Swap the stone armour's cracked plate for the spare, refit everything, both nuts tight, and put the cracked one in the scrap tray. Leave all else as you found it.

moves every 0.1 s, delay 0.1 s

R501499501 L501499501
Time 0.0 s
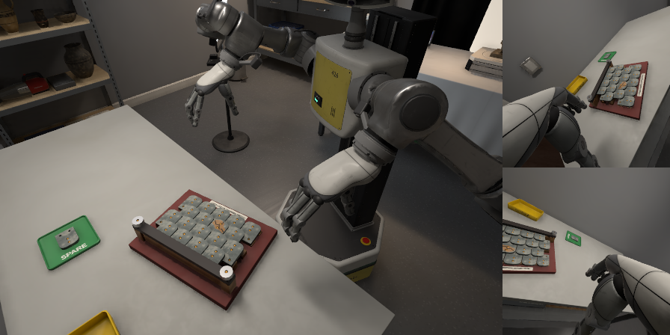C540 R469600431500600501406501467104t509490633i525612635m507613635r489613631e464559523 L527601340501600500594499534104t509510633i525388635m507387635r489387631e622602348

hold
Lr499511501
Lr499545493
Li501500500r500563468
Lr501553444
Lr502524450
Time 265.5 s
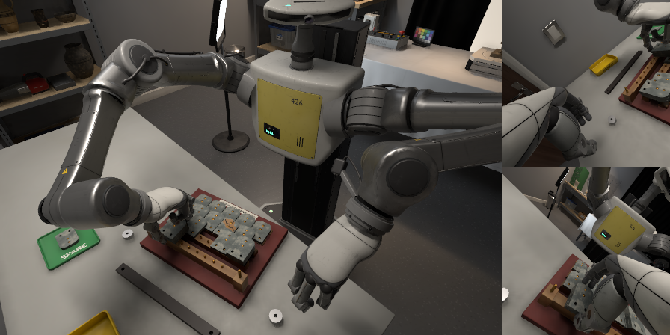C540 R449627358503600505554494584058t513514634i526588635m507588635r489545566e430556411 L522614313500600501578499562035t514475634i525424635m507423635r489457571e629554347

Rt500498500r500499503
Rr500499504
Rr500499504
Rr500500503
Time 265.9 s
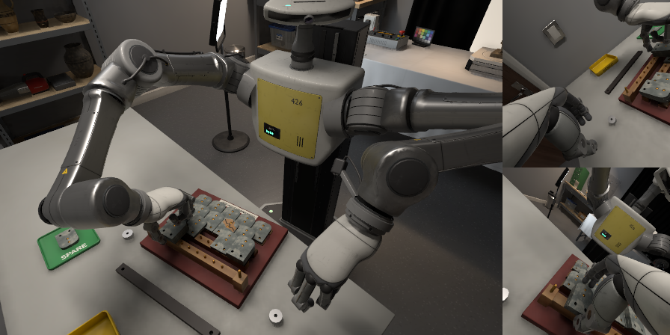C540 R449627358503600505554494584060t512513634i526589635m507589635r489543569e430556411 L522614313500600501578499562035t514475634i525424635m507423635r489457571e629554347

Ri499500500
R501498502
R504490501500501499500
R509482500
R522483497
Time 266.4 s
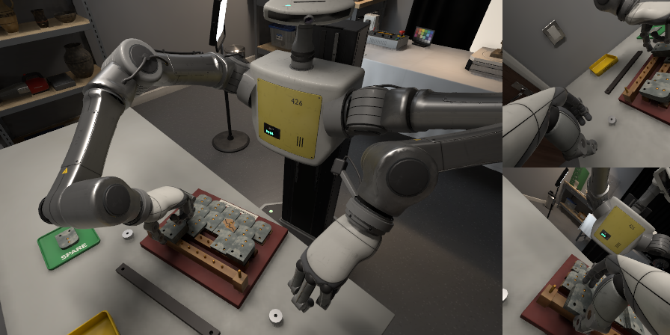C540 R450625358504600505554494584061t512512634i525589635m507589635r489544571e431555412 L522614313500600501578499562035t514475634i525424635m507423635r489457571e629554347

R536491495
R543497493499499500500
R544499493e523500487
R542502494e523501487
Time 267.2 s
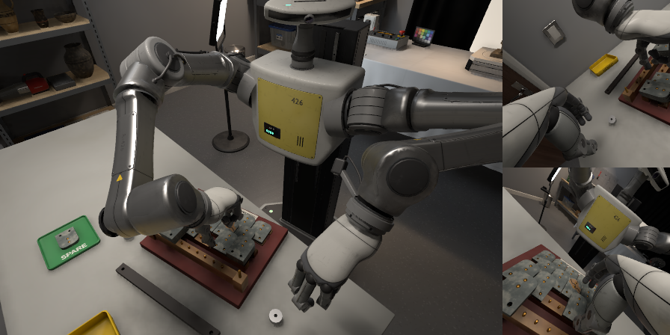C540 R478626353503600504553495584061t512512634i525589635m507589635r489544571e445556404 L522614313500600501578499562035t514475634i525424635m507423635r489457571e629554347

R500506502
hold
hold
hold
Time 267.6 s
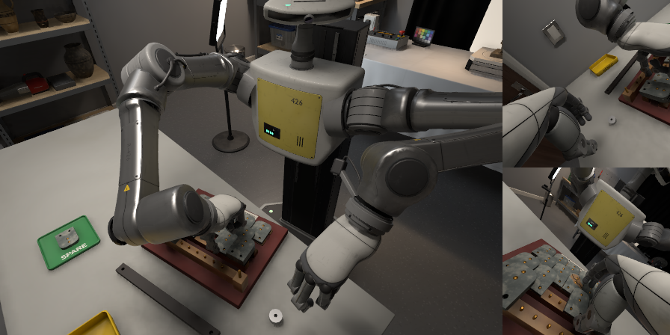C540 R478629353503600504553495585061t512512634i525589635m507589635r489544571e444556404 L522614313500600501578499562035t514475634i525424635m507423635r489457571e629554347

hold
hold
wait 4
R499503501
R499506500
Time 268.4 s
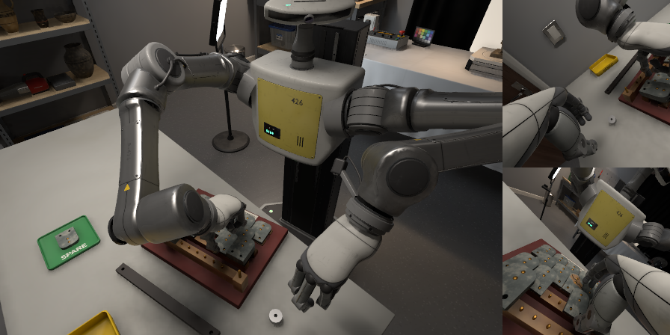C540 R478629352503600504553495585061t512512634i525589635m507589635r489544571e444557403 L522614313500600501578499562035t514475634i525424635m507423635r489457571e629554347

R500507500
R500506501
R500505501
R500503502
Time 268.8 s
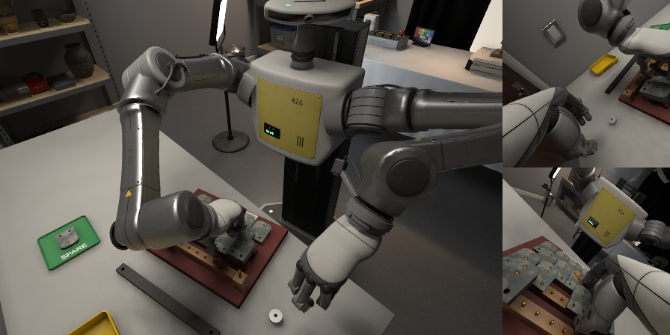C540 R478632352503600504553495585061t512512634i525589635m507589635r489544571e444559403 L522614313500600501578499562035t514475634i525424635m507423635r489457571e629554347

R500502502
R500501502
hold
hold
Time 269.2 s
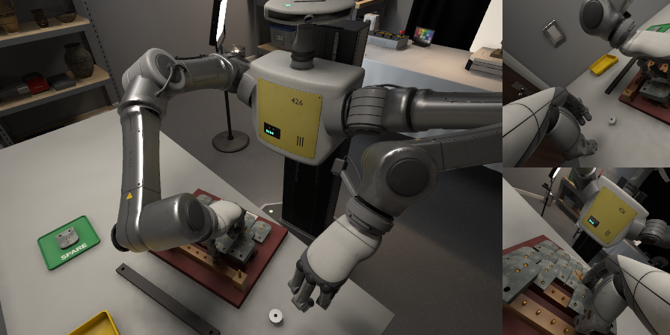C540 R478633352503600504553495585060t512513634i525589635m507589635r489544571e444559403 L522614313500600501578499562035t514475634i525424635m507423635r489457571e629554347

Rt500502500i500498500m499499500
Rt501505500i500495500m499495500
hold
Rt500503500i500499500m500499500
Rt500504500i500499500m501500500r500500498
Rt500505499i500498500m500499500r500500497
Rr500500497
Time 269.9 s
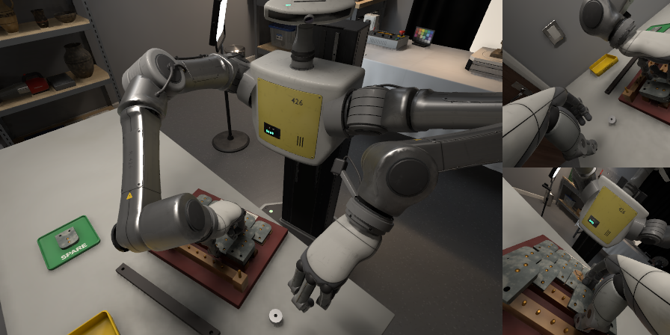C540 R478633352503600504553495585054t513516634i525586635m507586635r489544569e444559403 L522614313500600501578499562035t514475634i525424635m507423635r489457571e629554347

Rm500498500r500500497
Rt500504500
Rt500504500i500498500r500501498
hold
Rt500505500
R500500501
R500501501
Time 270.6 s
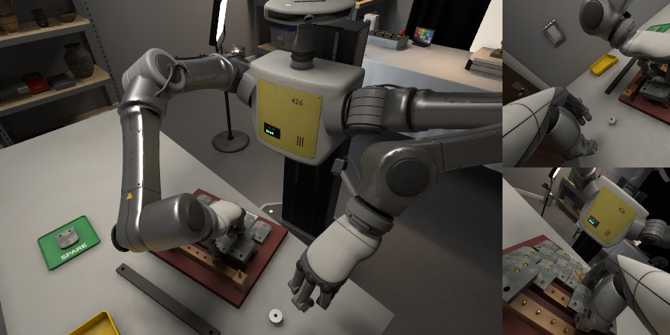C540 R478633352503600504553495585053t513516634i525585635m507585635r489545566e444559403 L522614313500600501578499562035t514475634i525424635m507423635r489457571e629554347

hold
R500501502
hold
R499501502
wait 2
R500499501
R500498501
R500496502
R500494502
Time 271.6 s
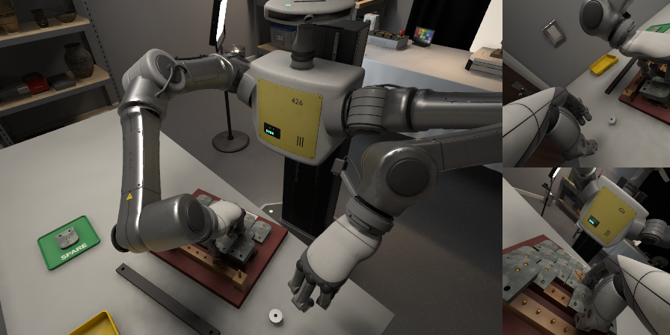C540 R478633352503600504553495585053t513516634i526585636m507586635r489545566e444559403 L522614313500600501578499562035t514475634i525424635m507423635r489457571e629554347

R500494502
R500494502
R500494502
R500494502t500501500r500499505
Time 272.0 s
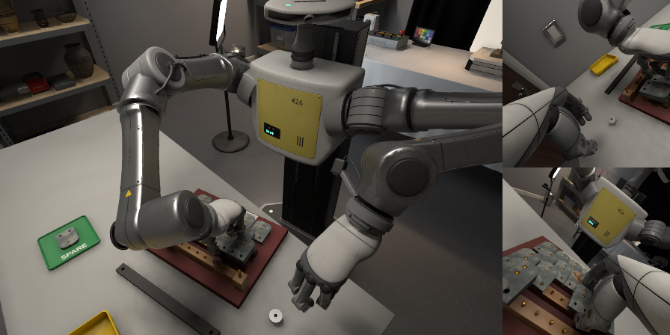C540 R478631352503600504553495585049t513519634i525584635m507584635r489545566e444558403 L522614313500600501578499562035t514475634i525424635m507423635r489457571e629554347

R499494501t500498500
R499495501r500499505
hold
R500498502
